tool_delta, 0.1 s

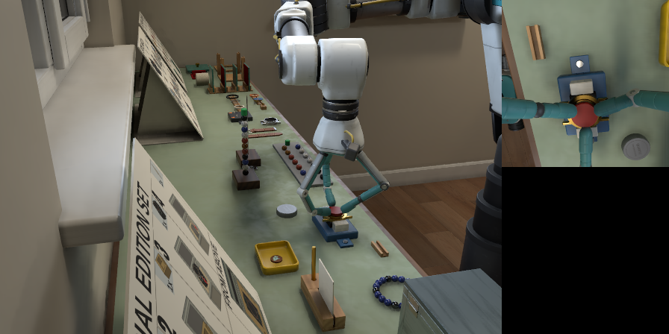R 145 447 774, 0 100 0, -91 0 42, 23, tips 0 -17 165, 16 9 167, -15 10 166. Camera 1213, -1 40 92, 100 2 0

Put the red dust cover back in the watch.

R500500499500500500502t500499500i502501500m499501500
